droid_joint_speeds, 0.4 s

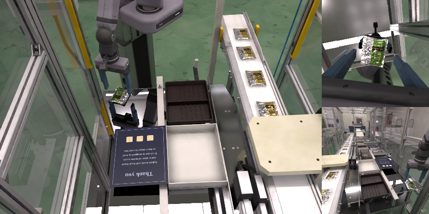R joints 68 33 112 0 34 -3, 211 -363 803, 1 0 -100, -90 -43 0, 99. Torso joints 760. Camera 950 -816 1671, -46 44 -77, 72 69 -4

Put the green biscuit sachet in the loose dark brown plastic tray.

[-0.03, 0.12, 0.02, -0.02, -0.12, 0.04, 0.23, 0.000]
